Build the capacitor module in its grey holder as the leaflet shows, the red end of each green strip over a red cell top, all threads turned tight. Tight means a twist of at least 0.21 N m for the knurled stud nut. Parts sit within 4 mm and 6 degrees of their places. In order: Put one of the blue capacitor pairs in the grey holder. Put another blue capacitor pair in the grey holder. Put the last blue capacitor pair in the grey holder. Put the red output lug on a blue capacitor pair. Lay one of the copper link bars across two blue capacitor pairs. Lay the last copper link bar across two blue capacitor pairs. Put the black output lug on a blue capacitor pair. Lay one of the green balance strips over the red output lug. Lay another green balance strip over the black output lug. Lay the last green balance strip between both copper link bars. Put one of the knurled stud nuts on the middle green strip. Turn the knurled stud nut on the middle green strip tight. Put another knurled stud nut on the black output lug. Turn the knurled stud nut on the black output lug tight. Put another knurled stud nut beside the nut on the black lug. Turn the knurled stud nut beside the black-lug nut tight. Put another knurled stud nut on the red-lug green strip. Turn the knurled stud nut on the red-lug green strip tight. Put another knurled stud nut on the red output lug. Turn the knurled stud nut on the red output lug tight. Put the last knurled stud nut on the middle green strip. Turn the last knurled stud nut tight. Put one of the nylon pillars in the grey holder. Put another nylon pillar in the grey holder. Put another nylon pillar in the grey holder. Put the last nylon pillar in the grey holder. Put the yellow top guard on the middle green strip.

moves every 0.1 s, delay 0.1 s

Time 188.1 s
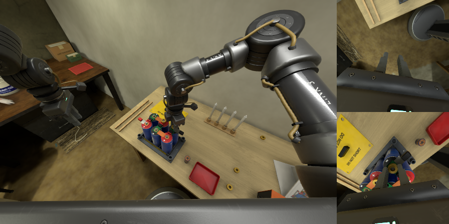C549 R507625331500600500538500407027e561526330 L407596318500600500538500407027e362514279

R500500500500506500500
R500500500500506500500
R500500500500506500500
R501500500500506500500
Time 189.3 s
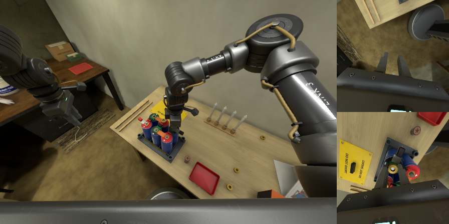C549 R507625331500600500499500400027e561528330 L407596318500600500538500407027e362514279

hold
hold
hold
R500500500500500500510 L514504503500501500511
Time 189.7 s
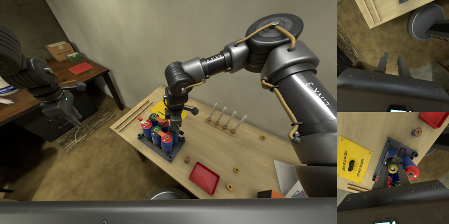C549 R507625331500600500508500400027e561528330 L407596318500600500538500407027e362514279

R502498500 L530508506500502500500
R509491499500502500500 L548512510500503500500
R520483498500504500500 L558514512500503500500e542493544
R537480496500507500500 L564516513500503500500e550495547
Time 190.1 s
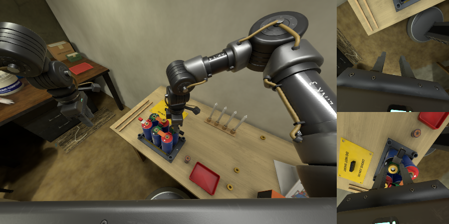C549 R510622331500600500506500400037e565525329 L423601321500600500535500406038e373512292

R553481494500510500500 L565516512500504500500e555499546
R561481493500511500500 L566516513500504499500e556503542
R563482492500511500500 L565516513501504499500
R562482492500512500500 L565516513501503499500
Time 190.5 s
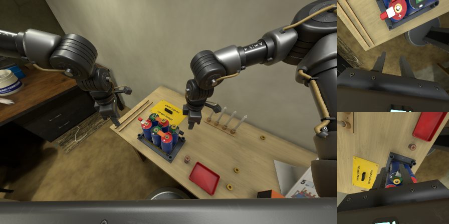C549 R532614329500600501491501400037e588519325 L448607327500600500530500405038e395512310

R561482493499512500500 L564516513500504500500
R561482493499512500500 L563516513500504500500e563511524
R562482493500512500500 L564517513501504500500e563513520
R563482493500512499500e554490458 L564517513501503499500e562514515
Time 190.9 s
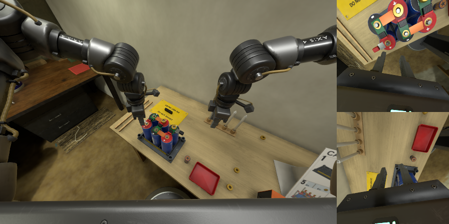C549 R558607326499600500474500403037e614516313 L474614333499600500525500403038e421517321

R562482493500511499500e547487455 L560515512500503499500e558515510
R560482493499511499500e545492453 L549513511500503499500e549513505
R556483493500511500500e541500455 L536509508
R546486494500510500500e532504463 L519505505501501500500
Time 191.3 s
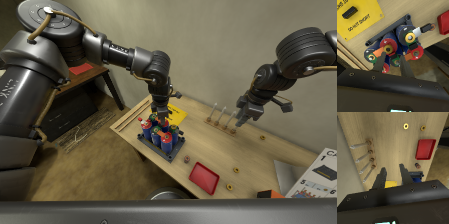C549 R582600324499600500460500408037e633514295 L495620338500600499521499402038e441523325

R534490496500507499500e520500473
R518495498e508498487
Re502497495
R499499501
